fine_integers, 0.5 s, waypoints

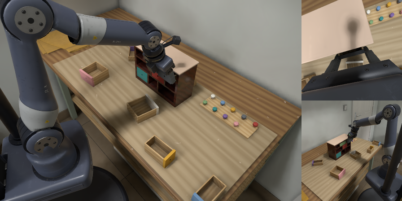R 521 117 174, 37 14 -92, 36 -93 0, 73. Base. Camera 225 -510 747, 25 65 -72, 94 -35 1
52111,11737,17445,-29549,-5464,-6157,7336,0,0,0

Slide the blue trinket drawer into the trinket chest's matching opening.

51943,11617,17475,-29556,-5466,-6148,8500,1,0,0
